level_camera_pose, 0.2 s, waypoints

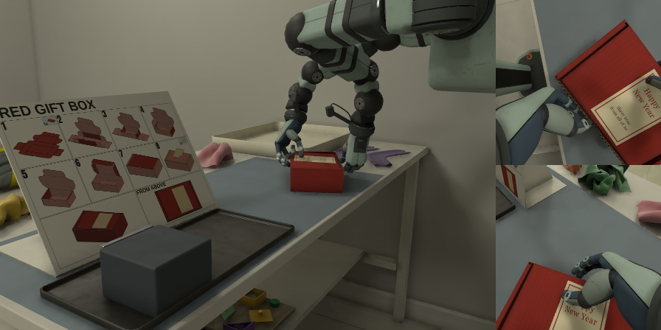R 130 273 1231, 34 69 -64, -80 57 19, 32, tips 13 18 104, 20 61 105, 6 63 105, -8 34 56. L 263 283 1206, -15 57 80, -3 -82 58, 2, tips 12 -28 105, 13 -50 105, 5 -37 62, -8 -34 56. Base. Camera 1123, 0 23 97, 100 -1 0
R533568558534569436420557519032t500500500i500500500m500500500r500500500 L566571551485557580497418558002t500500500i500500500m500500500r500500500 B500500500

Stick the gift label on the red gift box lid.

R533568557534569436420557519030i500499500m499495499r500500499 L565571552484558580497419558003t504501499i500499500
